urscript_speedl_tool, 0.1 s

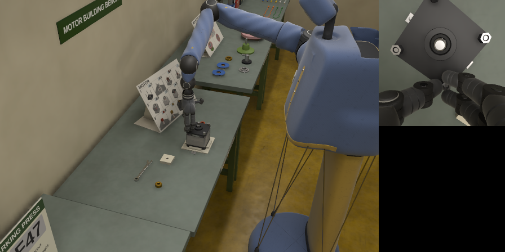R -10 1188 1739, -1 100 -1, 27 -1 -96, 0, tips 0 -10 176, 15 9 178, -15 10 178. Base. Camera 1319, 0 56 83, 100 0 0

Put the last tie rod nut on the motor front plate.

speedl(in_tool([0.009, -0.002, -0.001, 0.00, -0.04, 1.74]), a=5)
rq_move(255)
set_thumb([0.000, 0.000, 0.000])
set_index([0.000, 0.000, 0.000])
set_middle([0.000, 0.000, 0.000])
set_base([0.000, 0.000, 0.00])
